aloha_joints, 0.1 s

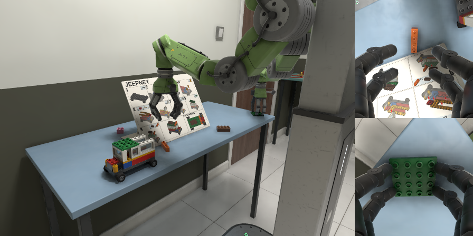R joints 51 -1 38 51 34 -108 -151, 357 -534 19, 0 0 -100, -70 71 0, 52, tips 19 -34 146, 18 34 147, -18 34 147, -18 -34 147. L joints 0 -43 70 82 53 -139 -59, 375 194 148, 0 0 -100, 39 92 0, 45, tips 18 30 146, 18 -30 147, -18 -30 147, -18 30 147. Torso joints 757. Base. Camera -265 746 413, 69 -66 -31, -69 -72 0
[-0.006, -0.749, 1.216, 1.430, 0.933, -2.429, -1.032, 0.35, 0.018, 0.030, 0.146, 0.018, -0.030, 0.147, -0.018, -0.030, 0.147, -0.018, 0.030, 0.147, 0.882, -0.009, 0.669, 0.890, 0.599, -1.878, -2.634, 0.42, 0.019, -0.034, 0.146, 0.018, 0.034, 0.147, -0.018, 0.034, 0.147, -0.018, -0.034, 0.147, 0.757, 0.000, 0.000, 0.000]

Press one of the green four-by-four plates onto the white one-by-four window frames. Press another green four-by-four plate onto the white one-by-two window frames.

[-0.012, -0.708, 1.127, 1.430, 0.871, -2.343, -1.089, 0.32, 0.018, 0.027, 0.146, 0.018, -0.027, 0.146, -0.018, -0.027, 0.146, -0.018, 0.026, 0.146, 0.912, -0.025, 0.672, 0.905, 0.598, -1.878, -2.665, 0.40, 0.019, -0.034, 0.146, 0.018, 0.033, 0.147, -0.018, 0.035, 0.147, -0.018, -0.034, 0.147, 0.757, 0.000, 0.000, 0.000]
